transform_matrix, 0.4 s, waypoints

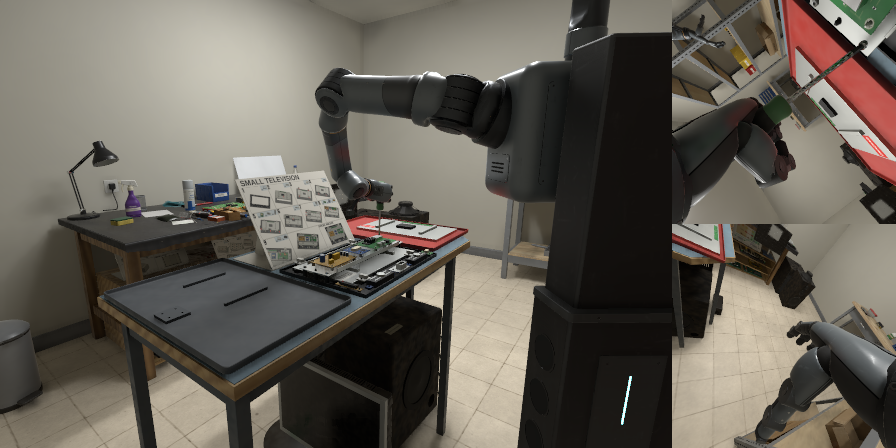R 469 -515 183, 0 0 -100, 98 21 0, 96, tips 17 -26 116, 31 121 114, 6 122 115, -20 122 111. L 659 313 177, 99 -2 -14, 4 99 14, 0, tips 23 -36 94, 25 -44 68, 6 -39 67, -13 -39 61. Base. Camera -684 453 370, 98 2 -22, 1 -100 -1
right matrix: -0.210 0.978 0.001 0.469 0.978 0.210 0.002 -0.515 0.002 0.001 -1.000 0.183; gripper: 0.096; thumb: 0.017 -0.026 0.116; index: 0.031 0.121 0.114; middle: 0.006 0.122 0.115; ring: -0.020 0.122 0.111
left matrix: -0.137 0.039 0.990 0.659 0.146 0.989 -0.019 0.313 -0.980 0.142 -0.141 0.177; gripper: 0.000; thumb: 0.023 -0.036 0.094; index: 0.025 -0.044 0.068; middle: 0.006 -0.039 0.067; ring: -0.013 -0.039 0.061
base: 0.000 0.000 0.000

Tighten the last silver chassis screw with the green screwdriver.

right matrix: -0.210 0.978 0.001 0.469 0.978 0.210 0.002 -0.514 0.002 0.001 -1.000 0.183; thumb: 0.016 -0.030 0.114; index: 0.030 0.121 0.114
left matrix: -0.087 0.340 0.936 0.654 0.180 0.930 -0.321 0.293 -0.980 0.140 -0.142 0.176; index: 0.025 -0.045 0.064; middle: 0.006 -0.040 0.062; ring: -0.013 -0.042 0.059
